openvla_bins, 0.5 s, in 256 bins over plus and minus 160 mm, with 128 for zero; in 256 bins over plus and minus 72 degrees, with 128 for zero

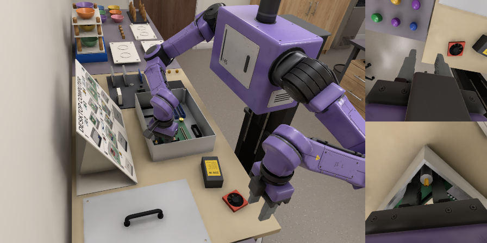R -75 99 1009, -8 78 63, -93 -29 24, 24. L 192 214 673, -8 78 62, -33 -61 72, 40. Base. Camera 740, 8 -78 -62

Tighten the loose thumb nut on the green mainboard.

128 128 128 128 128 128 0 128 128 128 128 128 128 108 128 128 128
